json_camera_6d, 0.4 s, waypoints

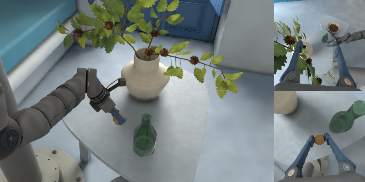R -73 100 1005, 35 53 78, 55 55 -62, 38. L -114 -356 950, 53 85 3, -69 45 -57, 124. Camera 1318, 4 -77 -64
{"right": {"position": [-0.073, 0.100, 1.005], "rotation": [0.757, -0.646, 0.101, 0.555, 0.553, -0.621], "gripper": 0.038}, "left": {"position": [-0.114, -0.356, 0.950], "rotation": [0.497, -0.278, -0.822, -0.691, 0.447, -0.568], "gripper": 0.124}}

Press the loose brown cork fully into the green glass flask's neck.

{"right": {"position": [-0.048, 0.040, 0.922], "rotation": [0.786, -0.614, 0.068, 0.502, 0.571, -0.650], "gripper": 0.029}, "left": {"position": [-0.114, -0.356, 0.950], "rotation": [0.497, -0.277, -0.822, -0.690, 0.448, -0.568], "gripper": 0.124}}
